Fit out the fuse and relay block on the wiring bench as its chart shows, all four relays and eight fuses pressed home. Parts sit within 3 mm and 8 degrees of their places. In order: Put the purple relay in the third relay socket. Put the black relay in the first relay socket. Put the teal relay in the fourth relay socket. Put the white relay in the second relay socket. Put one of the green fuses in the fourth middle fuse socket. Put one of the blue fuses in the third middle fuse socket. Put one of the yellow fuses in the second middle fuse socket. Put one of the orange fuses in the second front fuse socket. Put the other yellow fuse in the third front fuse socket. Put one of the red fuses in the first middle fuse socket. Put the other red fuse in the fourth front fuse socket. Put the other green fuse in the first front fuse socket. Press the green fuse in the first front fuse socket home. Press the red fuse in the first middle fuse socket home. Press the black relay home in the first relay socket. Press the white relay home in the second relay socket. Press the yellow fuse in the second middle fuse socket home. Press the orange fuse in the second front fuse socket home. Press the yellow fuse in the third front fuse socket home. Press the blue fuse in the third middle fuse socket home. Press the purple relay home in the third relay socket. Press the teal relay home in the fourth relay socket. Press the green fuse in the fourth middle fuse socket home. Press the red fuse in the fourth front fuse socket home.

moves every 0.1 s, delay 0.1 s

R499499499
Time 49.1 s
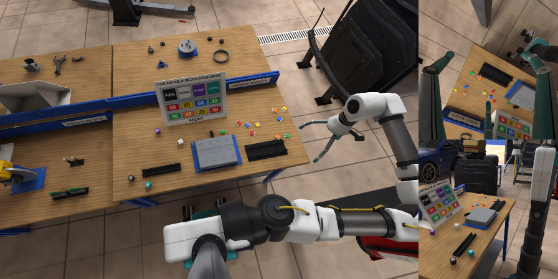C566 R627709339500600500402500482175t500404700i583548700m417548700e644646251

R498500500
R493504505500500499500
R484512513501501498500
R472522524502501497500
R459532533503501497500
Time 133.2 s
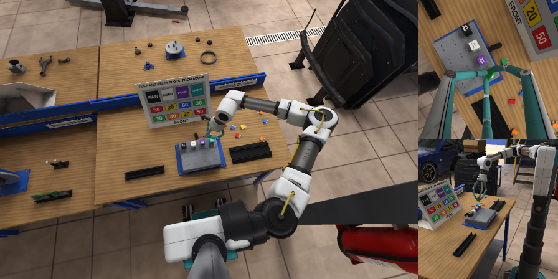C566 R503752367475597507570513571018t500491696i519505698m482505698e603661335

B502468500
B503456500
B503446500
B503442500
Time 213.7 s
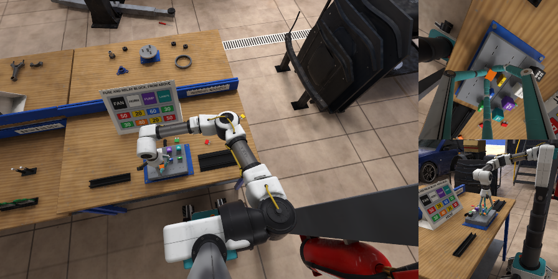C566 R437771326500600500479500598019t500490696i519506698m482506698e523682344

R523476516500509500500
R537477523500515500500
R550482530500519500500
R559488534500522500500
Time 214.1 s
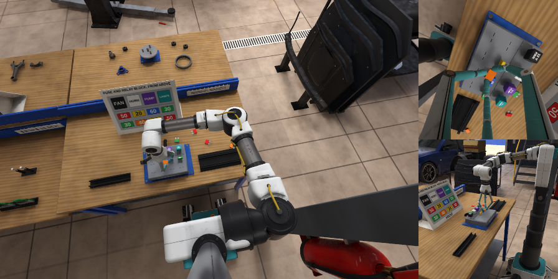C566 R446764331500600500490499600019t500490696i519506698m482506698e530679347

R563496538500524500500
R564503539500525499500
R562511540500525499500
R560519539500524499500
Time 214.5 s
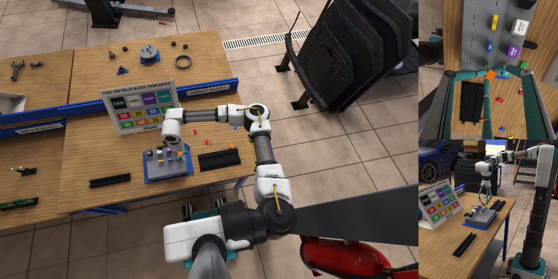C566 R466763344499600501517499598019t500490696i519505698m482506698e551676349

R557527537500524499500
R553534534500524499500
R543541527500522499500
R531543519500518500500
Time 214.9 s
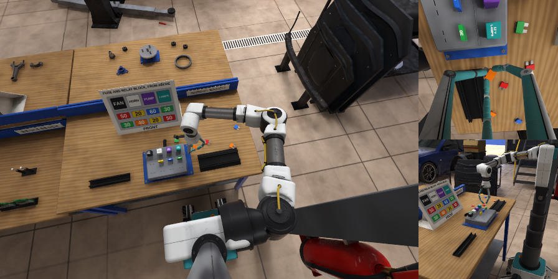C566 R484772356500600500544500590019t500490696i519505698m482506698e568679347

R518538511501512500500
R508528505501507500500
R502518501
R500509500
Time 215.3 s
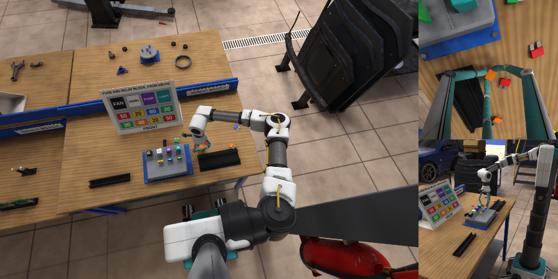C566 R490784360500600500556500583019t500490696i519505698m482506698e573685344

R499503499t500495501i491500498m509499498
R499499499t500487503i500505500m500505500
R499497499t500482504i506509502m493509502
R499495499t500487502i506508501m493509501
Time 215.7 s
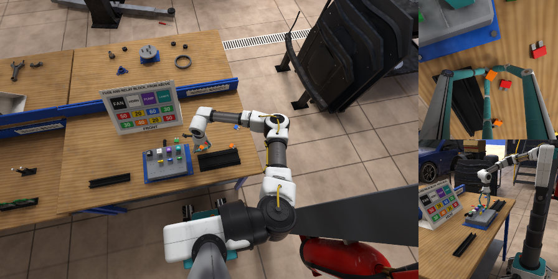C566 R490786361500600501556499583029t500480698i520509698m481509698e573686344

R499490499i505505501m494505501
R500485499499500501500i502501500m498501500
R501482501494500504500
R503481504487500508500
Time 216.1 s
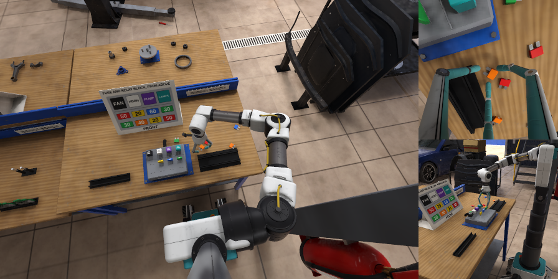C566 R490783361500600500556500583046t500471699i526515699m474515700e574685344

R506484508478500514500
R508487512471500519500
R510492515465500523500
R511495518463500525500
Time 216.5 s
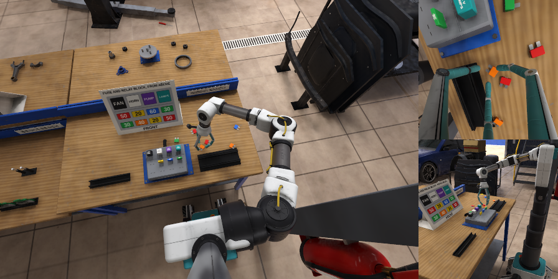C566 R491778361488597480555524580046t500471699i526515699m474515700e580687342

R510499517465500525500
R508501515470500522500
R506505511479500516500
R504507507488500510500
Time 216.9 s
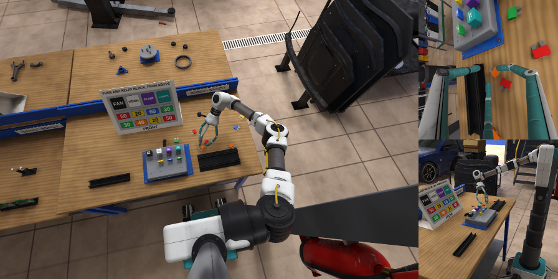C566 R493776365462572442540570559046t500471699i526515699m474515700e574698339

R502506503495500505500
hold
hold
hold
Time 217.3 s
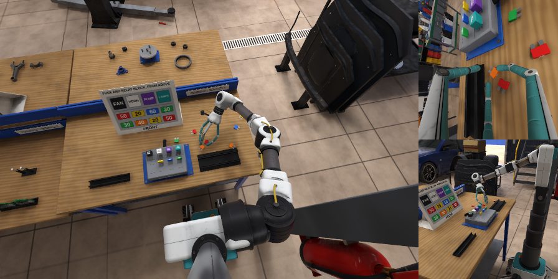C566 R494777366458564436535576554046t500471699i526515699m474515700e567702338

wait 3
R496503494500499500500
R493507490500498500500
R491513487500497500500
R492515489
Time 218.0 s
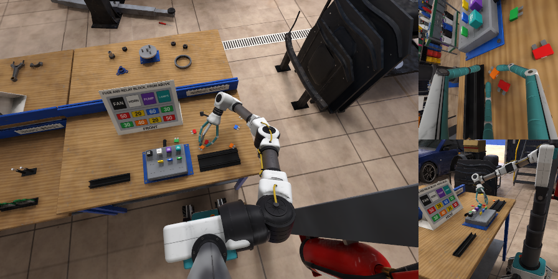C566 R493779364458565436535576554046t500471699i526515699m474515700e567702338

R495515492
R498512495t500502500i498499500m502499500
R500508497t500508500i493496500m507496500
R500505499t500511500i490494500m510494500
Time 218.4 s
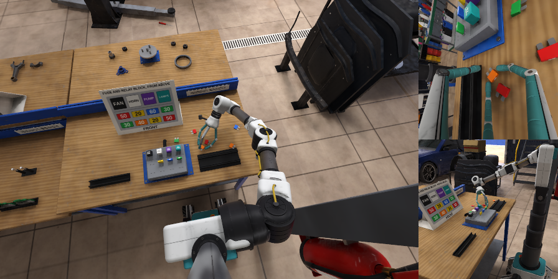C566 R491784362459565435534576555043t500472699i525514699m475513699e564705337

R499504499t500502499i496499499m504499499
R499503498t500505498i492497497m509497497
R499502498t500508497i487495495m514495495
R499502498t500510498i485494496m515494496
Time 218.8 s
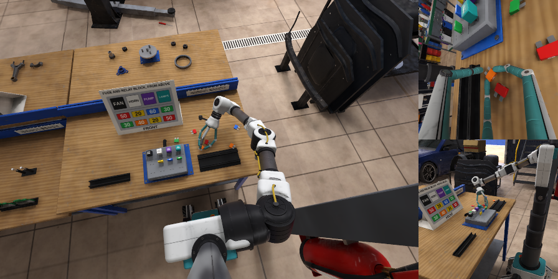C566 R491785363459565435534576555027t500482698i519508698m481507698e563706337

hold
R499499498m514497496
R500495498
R500491498
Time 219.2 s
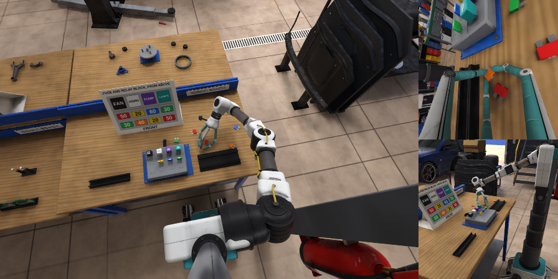C566 R491786362459565435534576555019t500489696i518505698m481504698e563706337

R500484499
R500477499
R500472499
R499471499
